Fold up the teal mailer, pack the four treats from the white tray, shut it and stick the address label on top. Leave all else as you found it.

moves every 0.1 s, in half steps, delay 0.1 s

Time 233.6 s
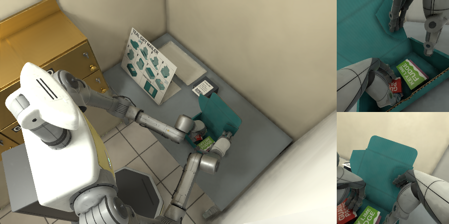C562 R558803367503591542573469561103t509491633i525612635m506611635r489611631e491767254 L534826379495599485416488447042t514478634i525419636m506421635r489420631e433765396

Lm501480505
Li500498501
L496520501
Li500498500
hold
Li500499500m501479504
Ri500501500
Ri501500500
Ri500499500 Lm501478504
Ri500499500 Li499500500
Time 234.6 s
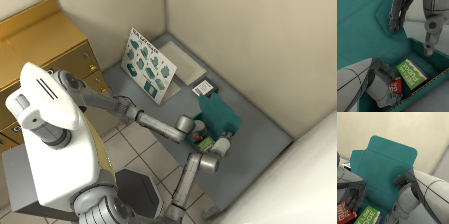C562 R558803367503591542573469561103t509491633i525611635m506611635r489611631e491767254 L534826379495599485416488447042t514478634i525419636m506422635r489420631e433765396

Ri500499501 Lm502478504
Ri500498501m500501500 Li500501500m502477504
Ri500498501
hold
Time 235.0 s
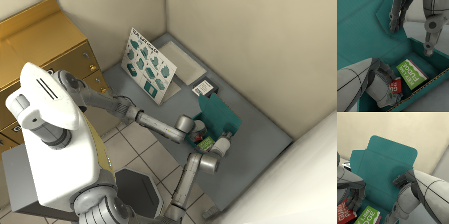C562 R558803367503591542573469561102t509491633i525609636m506610636r489611631e491767254 L534826379495599485416488447042t514478634i525419636m506422635r489420631e433765396

Ri500502500
R498500500i500503499 Li500501500m501476504
R482502485500496500500m500502500 Li500502500
R466502471500492498500
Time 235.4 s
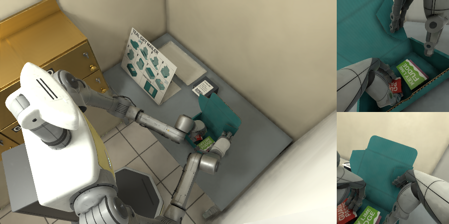C562 R557803366503591542573469561102t509491633i525608636m506611636r489611631e490767252 L534826379495599485416488447042t514478634i525419636m507422635r489420631e433765396

R457502464500490498500i500504499
R458502466500490500500m500499500 Lm501475504
R477502479i500504499 Li500502499
R493502495i500501500
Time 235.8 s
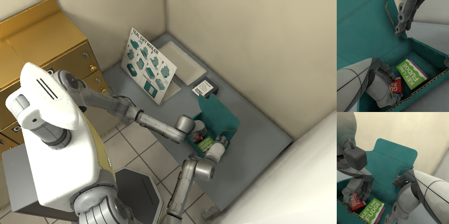C562 R548804359502591542569468565104t509491633i525612635m506611636r489611631e487767243 L534826379495599485416488447041t514478634i525421636m506421635r489420631e433765396

Ri500499500
Li500499501
hold
R500500500
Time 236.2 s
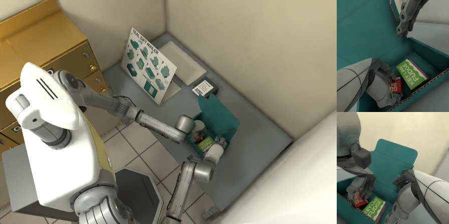C562 R548804358501591542569469566103t509491633i525611635m506611636r489611631e487767242 L534826379495599485416488447041t514478634i525421636m506421635r489420631e433765396

R502500500m500501499 Li500499500m502475504
Rm500501500
hold
hold
hold
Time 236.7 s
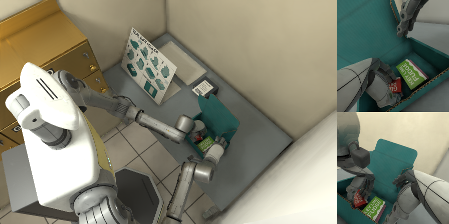C562 R548804358501591542569469566103t509491633i525611635m506611636r489611631e488767242 L534826379495599485416488447041t514478634i525421635m507421635r489420631e433765396

R501498506498500502500t501504500i500495500m500497499r500496500e512494502 L489490509496492499500t500503500i500496500m501472504r500497500
R501498510494500503500t501507500i500491500m500494499r500493500 L480462515499484496500t499506500i499491500m501468502r500493500
R499496510492500503500t502509500i500489500m500491500r500491500 L479444517499482494500t498511500i500490500m500476498r500490500
R495492507491500505500t502510500i500490500m500490500r500490500 L477434517501482494500t498514499i500490500m499503498r500489500
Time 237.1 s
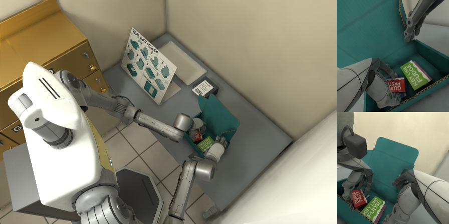C562 R549804360499592539569472567088t510499634i525602635m506604635r489604631e490766243 L532819382499599485421490440067t513484634i525412635m508389637r489413631e428766396

R495494507491500505500t502510500i500490500m500489500r500490500 L472438528501482496500t498511499i500491500m499511499r500489500e482500514
R497496508489502505500t502510500i500490500m500490500r500489500 L468450540500484498500t498510500i500490500m499510499r500490500e481498522
R498496514485502506500t502510500i500490500m500490500r500489500 L467462552500486502500t498509500i500490500m500500499r500490500e478498525
R497498522481502507500t502511500i500490500m500490500r500489500 L466472558497488504500t498510500i500490500m500494500r500490500e478496527
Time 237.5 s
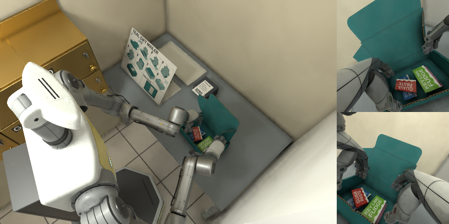C562 R549803362496595531571481568061t512512634i525589635m506590635r489590631e494765247 L526808390503599485429492430083t511498634i525399636m507398635r489399632e423767400

R491506525477502509500t502510500i500495500m501490500r500494500 L465476562497488504500t498510500m500491500r500490500e476494529
R483510524477502509500t500503500i500495500m501496500r500495500 L463476564499488504500i500493500m500493500r500492500
R479510519479502505500t500502500i500496500m500496500r500496500 L461478561499488506500r500496500
R478512515484504502500i500499500m500499500 L461480561497490506500t500501500
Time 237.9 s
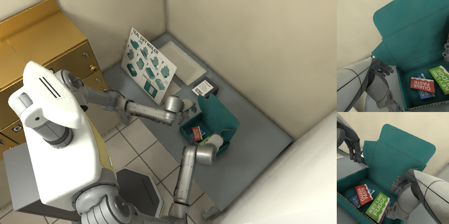C562 R546806366490598515573497568045t513519634i525581635m507581635r489582631e498764256 L518803403502599484436489424103t509508634i525389635m507389636r489388632e417765406

R478514513484504502500t501513498i500494499m500496499 L471482563495492503500
R478522515483504504500t502524495i499488498m500493499 L487484565494494501500
R482540516483504506500t502526493i499485497m500492498 L514490562490498497500e507480535
R486556514483504510500t498490502i500505501m500503501 L537492557487502494500
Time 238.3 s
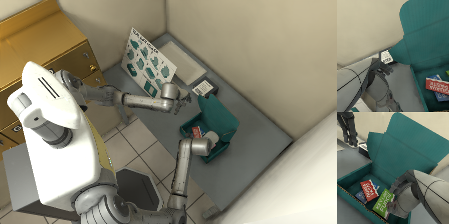C562 R541812369488599503575507566014t517541630i524569633m507574634r489580631e497764265 L516800417502598478439484422104t509509633i525389635m507389636r489388632e414763413

R493560509486504510500i501511502 L550494551485504492500
R499550504491504507500 L550496545487504490500
R500528498495502503500 L531496524493502493500
L509496505
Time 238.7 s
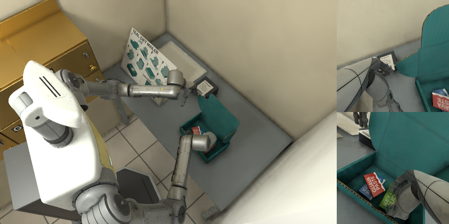C562 R541823371481598496576517563041t514523634i525580635m507580635r489580631e497764271 L525799427506595468436479426104t509509633i525389635m507389635r489388632e420759417

hold
hold
hold
hold
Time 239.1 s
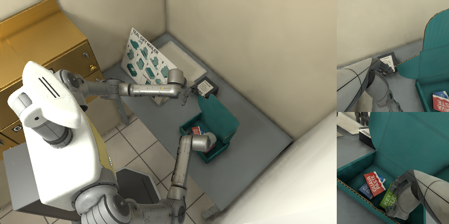C562 R541823371482598496576517563041t514523634i525580635m507580635r489580631e497764271 L525799426507595469436480426104t509509633i525389635m507389635r489388632e420759417

Rt500499500 L501500496
hold
L499498496
L499498496
hold
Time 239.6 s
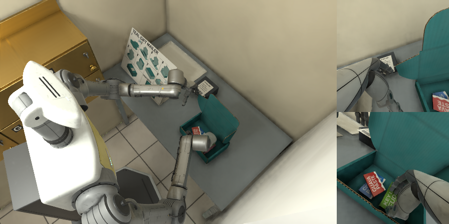C562 R541823371482598496576517563041t514522634i525580635m507580635r489580631e497764271 L526799426507595469436480426104t509509633i525389635m507389635r489388632e420759417

hold
R498502498
R498508498
R498508498
hold
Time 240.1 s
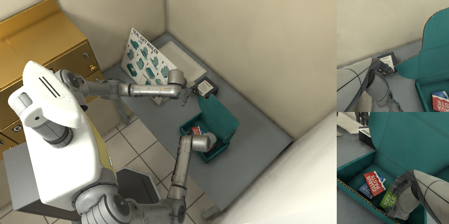C562 R541824371482598496576517563041t514522634i525580635m507579635r489580631e496764271 L526799426507595469436480426104t509509633i525389635m507389635r489388632e420759417

R498502498
hold
Rm500501501
R498504498 L502500484499506494500
R498508498 L510502459498516486500
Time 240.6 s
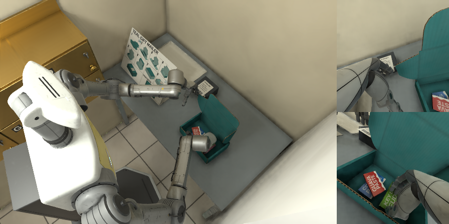C562 R541824371482598496576516563041t514522634i525580635m507578634r489580631e496764271 L526800425508595468434481427104t509509633i525389635m507389635r489388632e420759416

R497510495m500502502 L498504443500514484500
R497514495500500502500m500503502 L473504444501502492500
R497516495m500504503 L453506445500492498500
R495518495i500501501m500505503 L447508446502490502500e458522470
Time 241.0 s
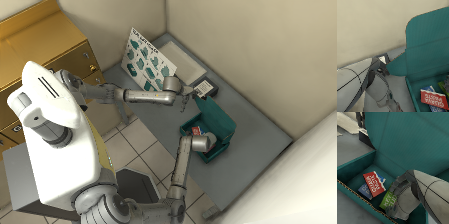C562 R541825371483598497576515563039t514522634i525578635m506576634r489580631e496764272 L521801414514594468431486429104t509509633i524388635m507389635r489388632e412764410

R495520495i500502501m500506503 L449510445504492503500
Rm500507503 L458514440504500501500
R495520493i501504501m500508504 L476512438509508495500i500504501
Rm500509504 L498508441514514486500i500505502
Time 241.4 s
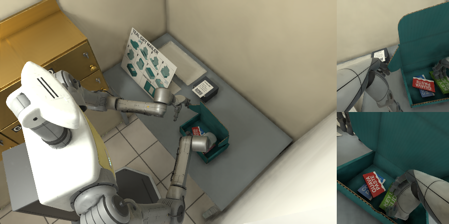C562 R541825371483599497576514563038t514522634i524577635m506576634r489580631e496764272 L513803401515595473431491428104t509509633i525385634m507389635r489388632e403768403

Rm500510504r500501500 L517502450517520480500i500506502
R495522493i501505501m501511504 L529500462517522476500i500506502
Rm501512504r500501501 L542498475516520474500i501505502e502500502
Ri501506501 L553502483516520474500i501504501
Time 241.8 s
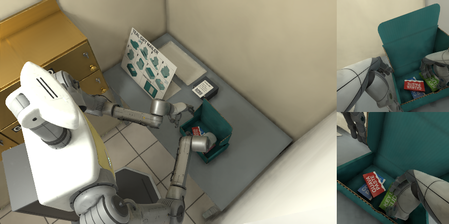C562 R541825371484599498576514563039t514522634i525578635m506576634r489580631e496764272 L519804394528594483422512439103t509509633i524391636m507389635r489388632e401769400

Rm500513505 L559506496516518474500i502502501
Ri501506501m500514505 L559510508513514476500i502498500
Rm500515505 L554510516511510481500i502494499
Ri501507501 L546508516508506487500i502494498
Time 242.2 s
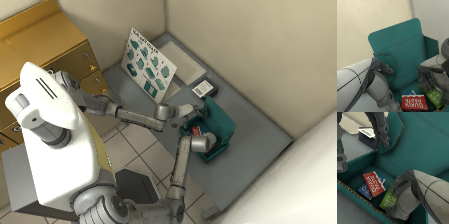C562 R541825371484599497576514563039t514522634i525578635m506577634r489581632e496764272 L533805395542590489419531450101t509509633i525394637m507389635r489388632e406769400

R495520493m500516505 L530506514505502491500i502494498
Rm500517505
Rr499500500 Li500496499
Rm500517505 L502498500m500498500
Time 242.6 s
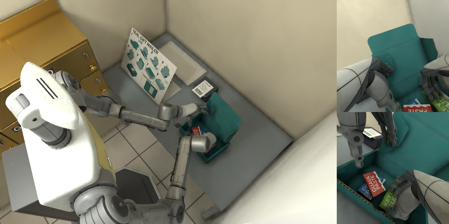C562 R541824371484599497576514563041t514522634i525580635m506577634r489581632e496764272 L537806397545589490420535451103t509509633i526390635m507390636r489389632e408770398

R497522495i500505501m500518505r500500499 Li499496499
Lm500499500
hold
Ri500504501m501519505 Li499498499
Rr500499500
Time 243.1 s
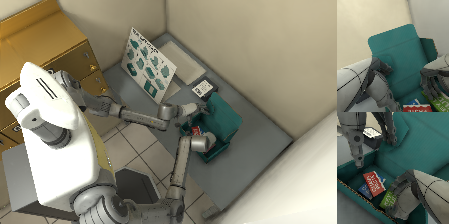C562 R541824371484599498576514563041t514522634i525581636m506578635r489581631e496764272 L537806397545589490420535451104t509509633i525388635m507389636r489389632e408770398

Rm501520505
R497520495
Rm501521505 Li500498499
Ri500503500 Lm500498499
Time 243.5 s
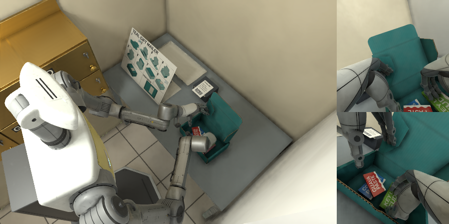C562 R541824371484599497576514563041t514522634i525581636m506578635r489580631e496764272 L537806397545589491420536451102t509509633i524391636m507390636r489389632e408770398

hold
Rm502521505
Ri500502500 Li501496499
Rm502522504 Lm499497500r500499499
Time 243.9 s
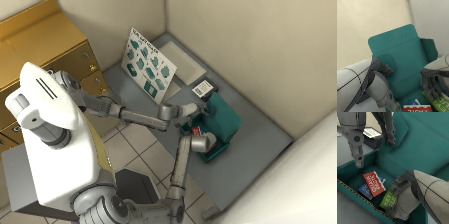C562 R541824371484599497576514563042t514522634i525581636m507578635r489580631e496764272 L537806397545589491420536451101t509509633i524392636m507390635r489389632e408770398

Ri500501500
Lm499497500
Ri500500499m501523504 Li500498499m500497500
Ri500499500 Lr500500501
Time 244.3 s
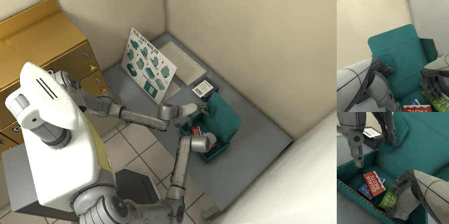C562 R541824371484599497576514563042t514522634i525582635m507578635r489580631e496764272 L537806397545589491420535451103t509509633i525390636m506389635r489388631e408770398

hold
Li500497499
Ri500499500m500523505
Ri500498500 Lm500496499
Lr500500499
Ri500498500
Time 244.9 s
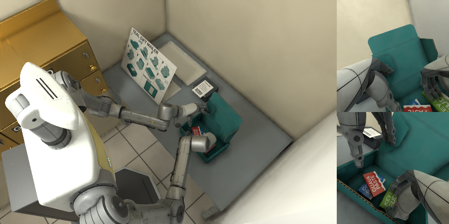C562 R541824371484599497576514563041t514522634i525580635m506578634r489580631e496764272 L537806397545589491420535451102t509509633i525392636m507389635r489388631e408770398

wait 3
Rm501524504
hold
hold
R497480475502506500500t499496500i500503500m501528504r500504500 L478500485500506500500e479498509
R498440455508510497500i499505500m501529503 L454502469500510498500e455500508
R498418441513508494500t499495500i500504500m500508500r500504500 L443502462500510498500m500498500
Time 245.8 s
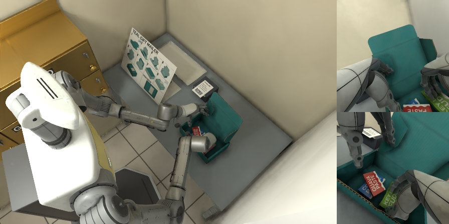C562 R541821368485599499578513561054t514521634i525581635m507601639r489582631e494766265 L534806395545589489419535453103t509509633i525392636m506387635r489388631e403770399

R494418428513504492500m499486499 L443498462500510498500m500501501
R507442418513502494500t500499500m499480498 L465498475m500503501
R528470417510500497500m500484497e505486416 L489502490
R556496445506500503500e531478452
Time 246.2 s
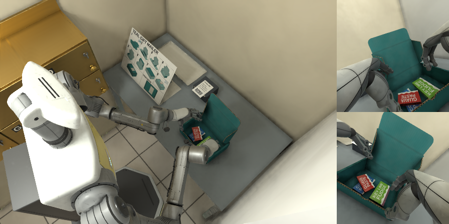C562 R543806353490599510581502559053t513517634i525584635m506588636r489585631e492766247 L525806389546588487417537458103t509509633i524392636m506388636r489388631e396770398

R574514478499504506500
R558530504497504506500 L500500502
R532538515
R509526509
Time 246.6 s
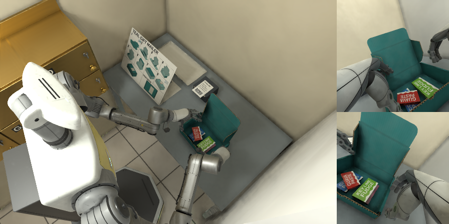C562 R556811349487599510581505558050t513517634i525584635m507584635r489585631e499763249 L525807389545588487417536458102t509509633i524392636m506389636r489388631e396770398

Lm500500499
hold
hold
Lm500499500
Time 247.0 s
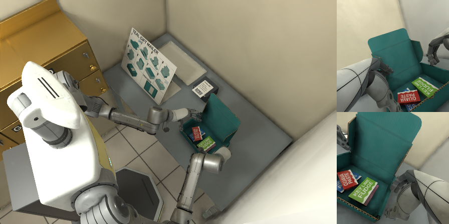C562 R556813350487599510582504558051t513517634i525585635m507584635r489585631e498763249 L525806389545588487417537458102t509509633i524392636m506390635r489388631e396770398

hold
Ri500499500
L498500502
Lm500499501
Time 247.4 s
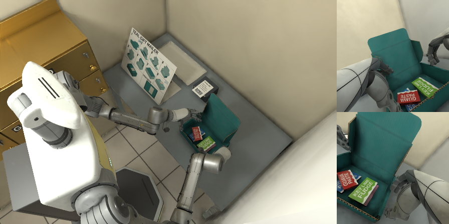C562 R557813350488599511582504558050t513518634i525584635m507584635r489585631e498763249 L525806389546588487417537458102t509509633i525392636m507389635r489388631e396770398

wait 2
Ri499499500
R496504499
R496510499 Lm500500499
hold
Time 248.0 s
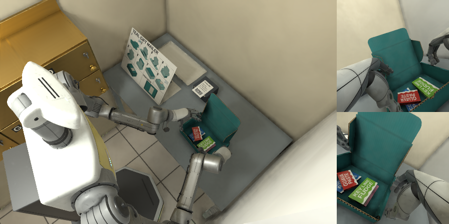C562 R557813350488599511582503558050t513518634i524583635m507584635r489585631e498763250 L525807389545588487417537458103t509509633i525392636m507389636r489388631e396770398

R496510497
Ri500500501
hold
L500498500
R496512497 L508478485506502499500t500503499i500494498m500496499r500497500
R496516497i500501500 L520444460517502496500t499507497i500490496m500491497r500493498
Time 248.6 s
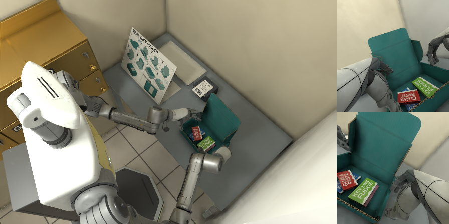C562 R557813351489599512582503558049t513518634i525583635m507584635r489585631e498763250 L525806389545588488417537458103t509509633i524391636m506389635r489388631e397770398

L528420445521502493500t499509494i500491495m500488494r500491495e541506479
Ri501503501 L532414440523502493500t499513494i500487493m500490494r500488493e551506481
L539414451523502495500t499512495i500487492m500491493r500489493e563502484
R494516497i500503501 L548416472519500495500t499512495i500488491m500491493r500489492e574494494
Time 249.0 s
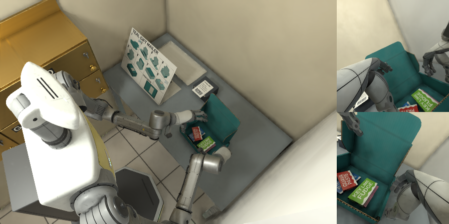C562 R557813351489599512582502558049t513518634i525582635m507584635r489585631e498763250 L532789378549587501418547466104t507521627i524379630m507376629r489376625e407771394

L561422496515500496500t499509493i500489491m500490492r500490492
L570432520510500499500t499510491i500489489m500490491r500491492
Ri500503501 L575448541508498503500t499508493i500488489m500490491r500491491
Ri500504501 L579466555505498505500t500506495m500492493r500493493e582466531
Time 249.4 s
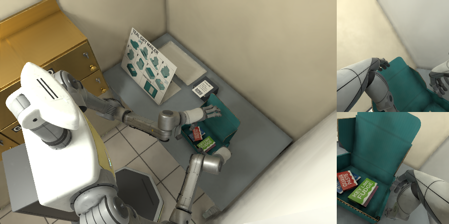C562 R557813350489599512582502558049t513518634i525582635m507584635r489585631e498763250 L546773380551586510419551471104t506535618i524364617m507363618r488363615e425767396

L583486560505498505500m500496496r500495495e577462531
Ri499505501 L582504566503496506500e571462524
L578518567503494508500e566462517
L572532564503496508500e561464512
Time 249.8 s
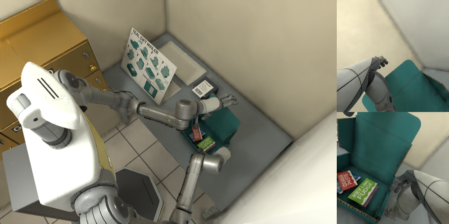C562 R557813351489599512582502558049t513518634i525582635m507584635r489585631e497764249 L564771393546588514417548471104t506539615i524358612m507358612r488357608e442759402

L552542548501498506500e542476504
Ri500506501 L521546523499498504500e515494494
L488538498498496500500e490512486
L463524479
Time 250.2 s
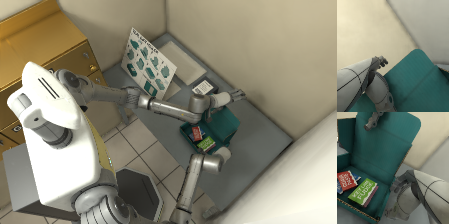C562 R557813351489599512582502558049t513518634i525582635m507584635r489585631e497764249 L573780401541590516416544469104t506539615i524358612m507358612r488357608e446757401

Ri500507501 L450512469500496498500
R496516497 L448508467502494498500e461524487
L454512467505496491500e458522494
L458520470509498481500e449526487
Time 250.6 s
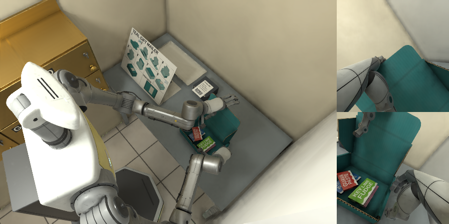C562 R557813350489599512582502558050t513518634i525583635m507584635r489585631e497764249 L562782394543589518418546467104t506539615i524357612m507358612r488357608e436762399

L467528473511502475500
Ri499507501 L481538479512508471500
L492556485512512473500i501503503
R498518500 L503574492509514479500i501506505
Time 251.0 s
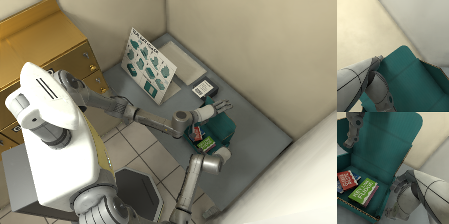C562 R556813350489599512582502558050t513518634i525585636m507584635r489585631e498763250 L557785389561576524429565474104t506539615i524353607m507358612r488356607e426767395

L514590500506514485500i502508507
L521578507505510491500i502507506r501502502
Ri500505500 L517554508503506496500
L509526505
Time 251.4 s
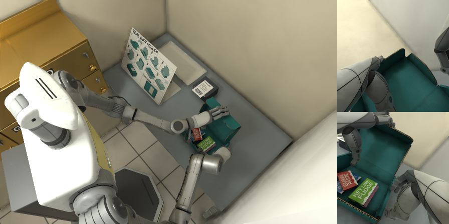C562 R557813351489599512582502558049t513518634i524582635m507584635r489585631e498763250 L560799389571566523436575482104t506539615i525359612m507357612r489357608e429766397

Ri501508501 L502510502500502502500
R497516495 Li501503503
hold
Ri500507501
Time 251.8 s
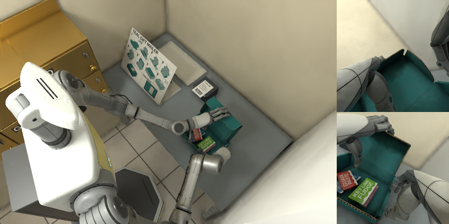C562 R557813350489599512582502558050t513518634i525584635m507584635r489585631e498763249 L561801390572566522437575482104t506539615i525357612m507357612r489357609e429765398

hold
Lr499500499
hold
Lr499499499
Li501504502r500499500
Ri499507501
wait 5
Lm499500500
hold
Ri500508502 Lr501501501
hold
hold
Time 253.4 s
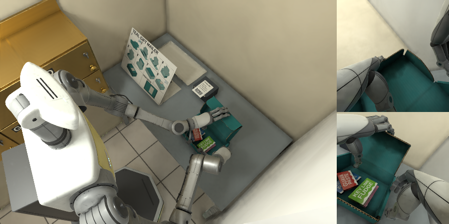C562 R557813350489599512582502558050t513518634i525583636m507584635r489585631e498763249 L561801390572566522436575482104t506539615i525358611m506357612r489357608e429765398

Lm501500500
Li500503503
L498492498499500508500
Ri499509500 L491468493494502517500r499500500e480512485
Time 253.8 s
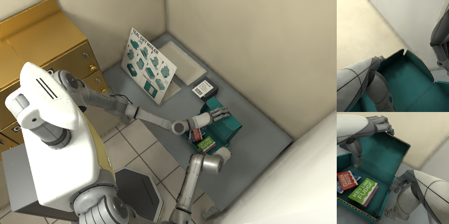C562 R557813350489599513582502558049t513518634i525583636m507584635r489585631e498763249 L560800389571567522435574482104t506539615i525358612m507357612r489357609e428766397

R496516497 L487452492491500523500e480512481
L488454498490494527500i501501501e496506483
Ri500509500 L488462502492490531500e513498496
L483468504492490531500e519492509
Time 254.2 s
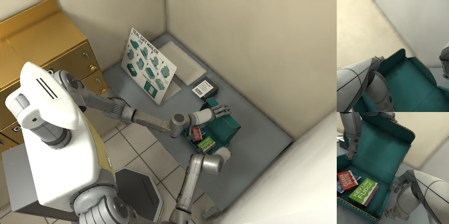C562 R556813350489599512582502558050t513518634i525584636m507584635r489585631e498763249 L557791388556581518423559475104t506539615i526360614m507357612r488357609e426767395

L479468505490492531500i500499499
L475466507490494531500i499498498
L477474503493496525500i499498498
L488486500
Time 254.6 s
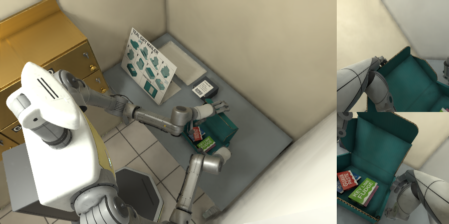C562 R557813350489599512582502558050t513518634i525584635m507584635r489585631e498763249 L551785389537592514414540468104t506539615i525359613m507357612r488357609e430765398

Li500499499
hold
R498516500
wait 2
L489486505494498513500
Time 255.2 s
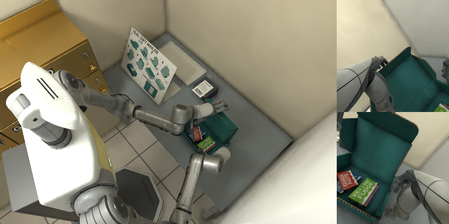C562 R557813350489599512582502558050t513518634i525584635m507584635r489585631e498763249 L550784389536592514414539467104t506539615i525358612m507357612r488357609e430765398

L479474507491496523500
L483480506494498517500
hold
L498498502
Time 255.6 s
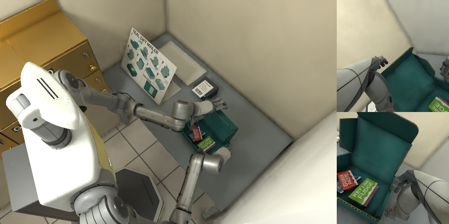C562 R557813350489599512582502558050t513518634i525584635m507584635r489585631e498763249 L547781390525596510411527464104t506539615i525358612m507357612r488357609e433763400

hold
L500496500497498504500t500500499i500502502m500502502r500502502
L505470505494498513500t500497501i500505505m500506505r500505505
Ri500509501 L509442509489498525500t501493504i500508508m500509508r500508508
